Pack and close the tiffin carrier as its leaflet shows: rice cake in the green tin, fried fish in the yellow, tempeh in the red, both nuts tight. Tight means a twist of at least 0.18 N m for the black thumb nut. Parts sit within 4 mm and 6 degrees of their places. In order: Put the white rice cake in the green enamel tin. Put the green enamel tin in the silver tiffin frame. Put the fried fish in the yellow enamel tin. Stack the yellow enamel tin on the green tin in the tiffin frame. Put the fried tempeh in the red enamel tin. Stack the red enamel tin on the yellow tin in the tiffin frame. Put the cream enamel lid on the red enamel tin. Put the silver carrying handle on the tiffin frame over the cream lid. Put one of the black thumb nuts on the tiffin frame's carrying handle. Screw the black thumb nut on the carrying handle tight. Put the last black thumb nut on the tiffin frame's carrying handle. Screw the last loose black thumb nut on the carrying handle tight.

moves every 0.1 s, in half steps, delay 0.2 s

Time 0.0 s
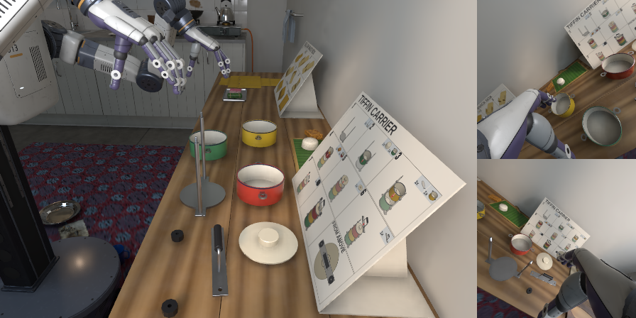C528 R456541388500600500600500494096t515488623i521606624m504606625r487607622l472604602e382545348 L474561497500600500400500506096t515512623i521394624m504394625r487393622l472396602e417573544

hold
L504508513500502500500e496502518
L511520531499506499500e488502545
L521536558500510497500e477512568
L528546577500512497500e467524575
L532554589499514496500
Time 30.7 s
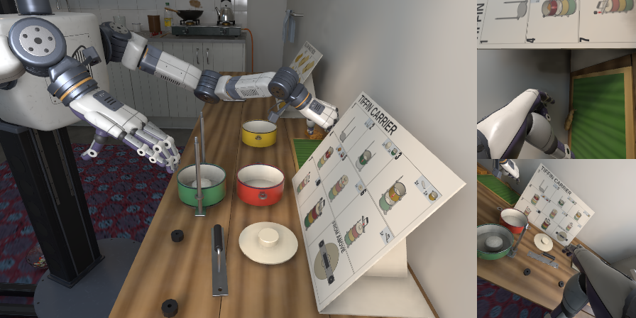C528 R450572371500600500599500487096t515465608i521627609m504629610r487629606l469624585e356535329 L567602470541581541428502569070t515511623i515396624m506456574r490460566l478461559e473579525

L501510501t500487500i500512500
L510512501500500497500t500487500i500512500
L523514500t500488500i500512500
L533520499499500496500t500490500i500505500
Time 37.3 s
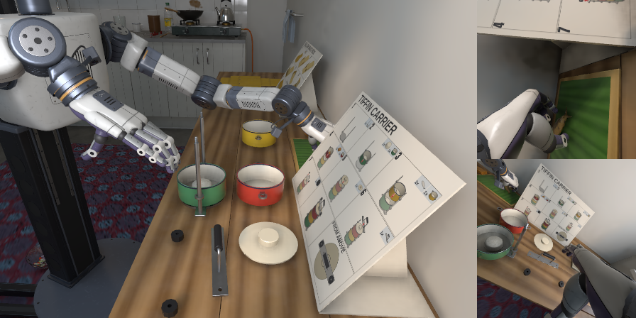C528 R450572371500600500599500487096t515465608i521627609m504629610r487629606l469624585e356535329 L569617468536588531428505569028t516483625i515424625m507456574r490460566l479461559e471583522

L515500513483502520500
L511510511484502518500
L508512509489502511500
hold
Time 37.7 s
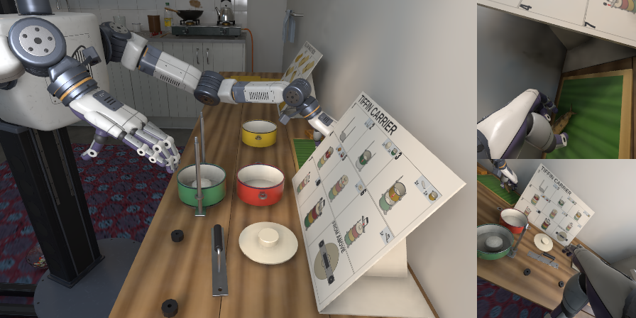C528 R450572371500600500599500487096t515465608i521627609m504629610r487629606l469624585e356535329 L571617470524595520429504570027t515482625i515424625m507456574r490460566l479461559e474578521

hold
hold
L501508501500500500500t499495500i500505500
hold
Lt500495500i500505500
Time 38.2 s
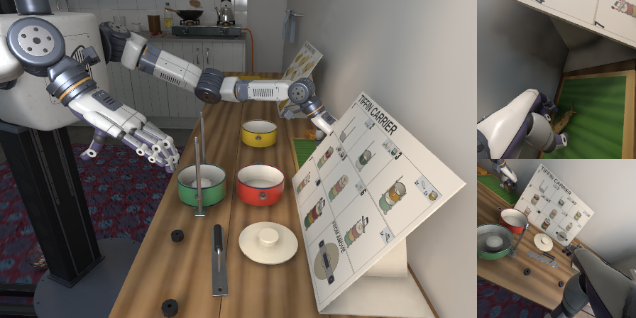C528 R449572371500600500599500487096t515465608i521627609m504629610r487629606l469624585e356535329 L572617471519597514429504571027t515482625i515424625m507456574r490460566l479461559e475577519

Lt500495500i500505500
Lt501494500i500505500
Lt501494500i500505500
Lt501493500i500505500
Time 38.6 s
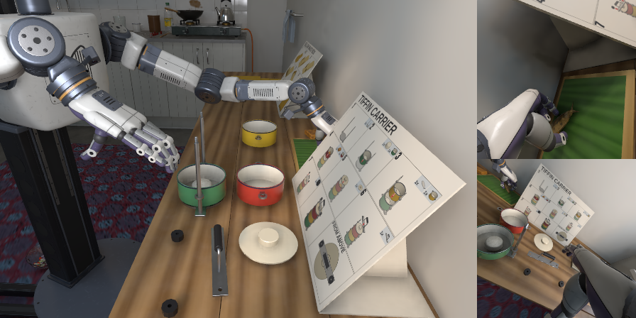C528 R449572371500600500599500487096t515465608i521627609m504629610r487629606l469624585e356535329 L572617471519597514429503571021t514480625i515430625m507456574r490460566l479461559e475576519

Lt501493499i500505500
Lt501492499i500505500
Lt501497500i500502500
Lt502495499i501504499m500500499r500500499
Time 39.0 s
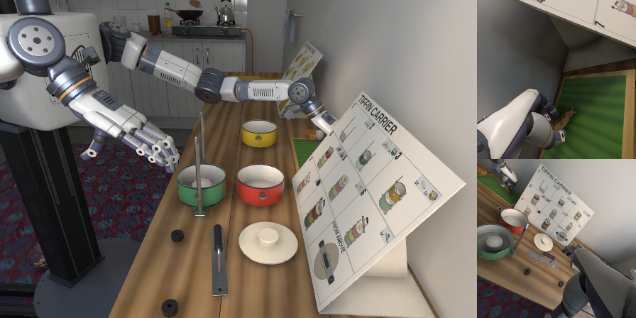C528 R449572371500600500599500487096t515465608i521627609m504629610r487629606l469624585e356535329 L572617471519597514429503571014t514475625i515436626m507456574r490460566l479461559e475576519

Lm500500498r500500497l500500498
Lt502493499i501506499m500500497
Li500505499m500500497r500500497l500500498
hold
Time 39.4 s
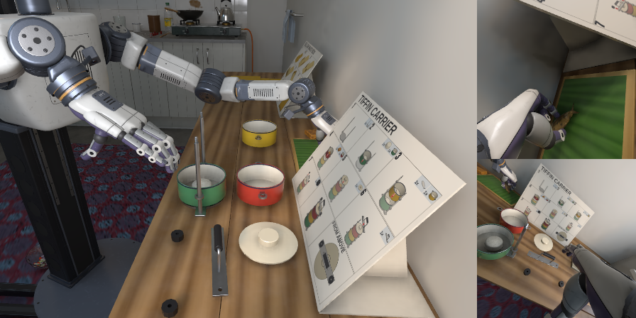C528 R449572371500600500599500487096t515465608i521627609m504629610r487629606l469624585e356535329 L572617471519597514429504571012t514474625i516438626m507456573r490460565l479461559e475577519

hold
hold
Lm500500499r500499499l501499499
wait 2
L493482504500496500500
L483458511500492500500
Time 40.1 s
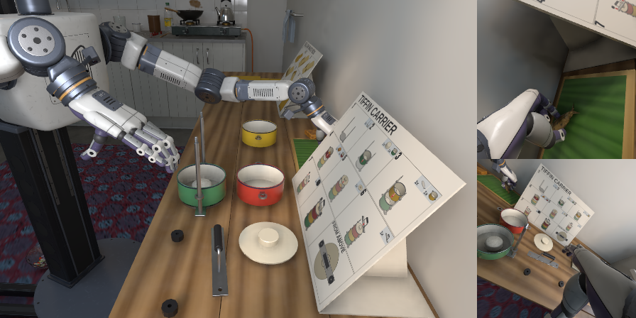C528 R449572371500600500599500487096t515465608i521627609m504629610r487629606l469624585e356535329 L572617471519597514429504571012t514474625i515438626m507456569r490459561l479460556e475577519

L457438531500482500500e488510568
L428440549500472500500
L405450566500466500500
L396460569500466500500
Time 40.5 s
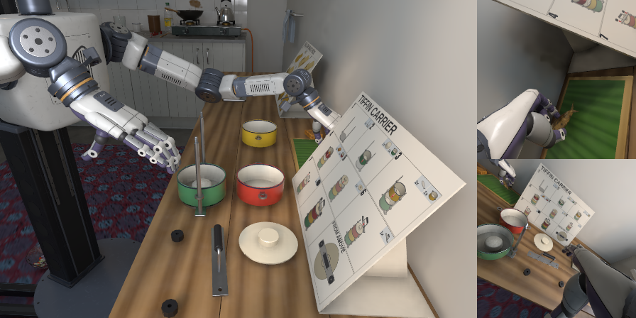C528 R450572371500600500599500487096t515465608i521627609m504629610r487629606l469624585e356535329 L567610474518597516424504565012t515473625i515438626m507456569r490459561l479460556e474577525

L396468569501466501500
L396472569500466503500
L393476571500464503500t499494498
L393482574500464503500
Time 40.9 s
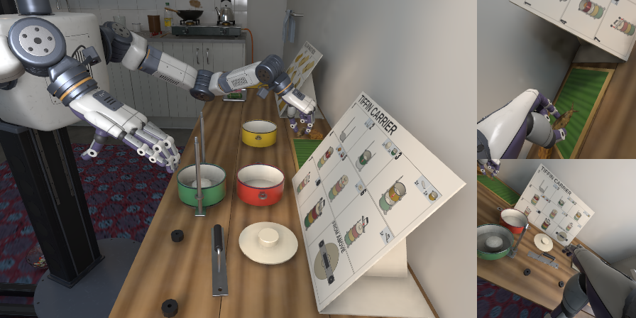C528 R450572371500600500599500487096t515465608i521627609m504629610r487629606l469624585e356535329 L548602487515597519412504547011t515473625i515438626m507456569r490459561l479460556e466583544

L395488573501466501500
L400496570501466501500t501497500
L419510555501472501500
L521500485500508500500t500498501i500503501m499500505r500501505l500501504
